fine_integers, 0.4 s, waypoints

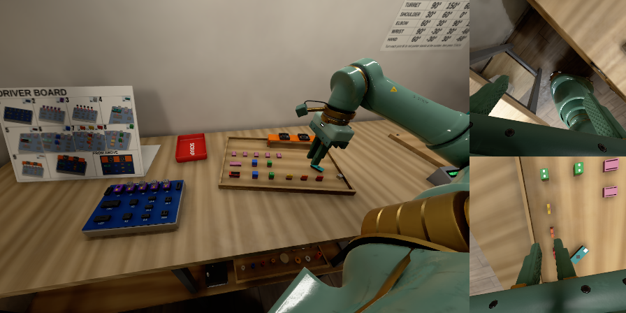R 319 -454 111, 4 11 -99, 81 -59 -3, 20. L 452 359 237, 0 0 -100, 0 -100 0, 110. Base. Head -38 40. Camera 182 -52 413, 61 -47 -64, -61 -79 0
31859,-45354,11135,-27300,-13869,-1290,1962,45178,35912,23699,31408,21,-2,11000,0,0,0,-6572,6965

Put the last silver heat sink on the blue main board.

25947,-55006,5812,-24907,-17927,-1445,1962,45150,35930,23658,31414,19,-2,11000,3,8,0,-6568,6963
